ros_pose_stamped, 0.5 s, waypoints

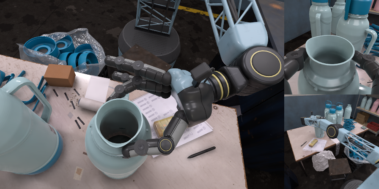R 1123 12 952, 50 -84 -22, -86 -51 1, 82, tips 0 -57 176, 30 124 157, 0 48 178, -30 125 156. Camera 1231 33 1237, -52 0 -85, -19 97 12
pose: {position: {x: 1.1231, y: 0.0122, z: 0.9524}, orientation: {x: 0.681, y: -0.384, z: 0.541, w: 0.310}}
gripper: {position: 0.0815}
thumb: {thumb_x: 0.0000, thumb_y: -0.0570, thumb_z: 0.1760}
index: {index_x: 0.0303, index_y: 0.1245, index_z: 0.1569}
middle: {middle_x: 0.0000, middle_y: 0.0478, middle_z: 0.1777}
ring: {ring_x: -0.0303, ring_y: 0.1252, ring_z: 0.1565}

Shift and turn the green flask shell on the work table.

pose: {position: {x: 1.1232, y: 0.0125, z: 0.9524}, orientation: {x: 0.681, y: -0.384, z: 0.541, w: 0.310}}
gripper: {position: 0.0616}
thumb: {thumb_x: 0.0000, thumb_y: -0.0492, thumb_z: 0.1761}
index: {index_x: 0.0303, index_y: 0.1195, index_z: 0.1614}
middle: {middle_x: 0.0000, middle_y: 0.0349, middle_z: 0.1751}
ring: {ring_x: -0.0303, ring_y: 0.1197, ring_z: 0.1610}
